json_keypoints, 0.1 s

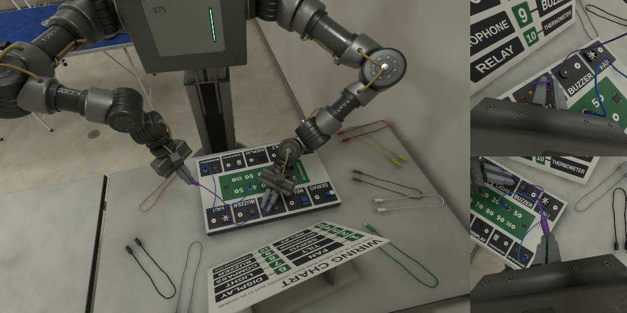R 482 -37 180, 26 33 -91, 79 -61 1, 2. L 538 202 64, 56 -41 -72, -59 -80 0, 11. Base. Camera 862 130 831, -57 -2 -82, 5 100 -6
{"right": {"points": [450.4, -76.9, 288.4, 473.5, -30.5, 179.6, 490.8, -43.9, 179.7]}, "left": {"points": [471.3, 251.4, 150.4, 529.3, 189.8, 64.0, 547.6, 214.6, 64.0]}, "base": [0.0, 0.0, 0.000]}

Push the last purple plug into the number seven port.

{"right": {"points": [453.5, -76.4, 287.4, 477.0, -30.6, 178.5, 492.8, -42.8, 178.6]}, "left": {"points": [473.0, 251.1, 139.8, 532.7, 194.3, 52.0, 544.6, 210.3, 52.0]}}
